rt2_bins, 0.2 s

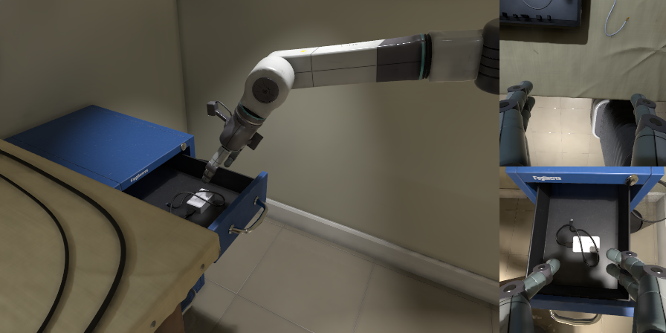R 717 -463 641, 47 7 -88, 11 -99 -2, 63, tips 0 -40 146, 12 39 147, -12 40 147. L 566 362 822, 0 0 -100, 0 -100 0, 126, tips 0 75 145, 12 -74 147, -12 -74 147. Camera 366 40 1043, 39 -74 -55, -87 -49 3

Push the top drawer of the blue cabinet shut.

0 118 128 132 142 126 110 166 128 133 128 128 122 128 128 122 128 128 128 128 128 128 128 0 128 128 128 128 128 128 128 128 128
